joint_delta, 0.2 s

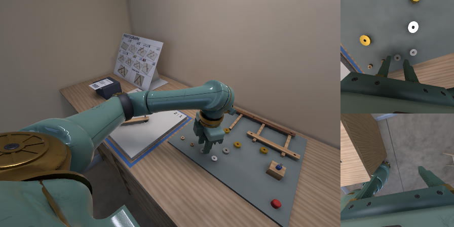R joints 170 83 -133 107 164 -147 83, 381 -469 1098, 0 0 -100, 0 -100 0, 110. L joints 73 40 -62 110 123 -134 78, 474 189 898, 0 0 -100, -55 -83 0, 34. Torso joints 264. Base. Camera 160 59 1309, 56 53 -63, 69 -73 0

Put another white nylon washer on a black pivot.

R500500500500499501499500 L459491520493462501484500 B500500500
